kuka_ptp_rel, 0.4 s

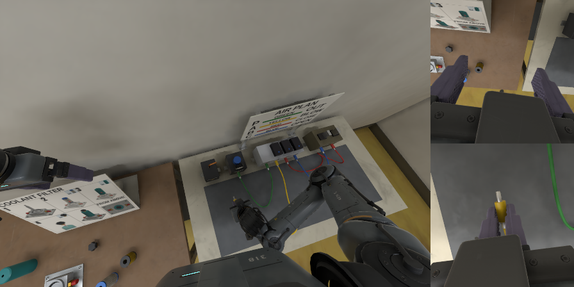R joints 36 33 -129 130 83 -84 28, 176 -111 91, 28 6 -96, 19 -98 0, 14. L joints -2 129 20 133 -71 38 147, 331 348 490, 0 0 -100, 0 -100 0, 94. Torso joints 603. Base. Head -11 69. Camera 215 -11 857, 36 -7 -93, -19 -98 0

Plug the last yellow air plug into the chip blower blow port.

R: PTP_REL {A1 -0.17, A2 -2.92, A3 4.09, A4 -2.16, A5 -5.28, A6 -4.22, A7 4.82}
R: GRIP(0.4)
L: PTP_REL {A1 0.11, A2 0.06, A3 -0.03, A4 -0.12, A5 -0.11, A6 0.12, A7 -0.17}
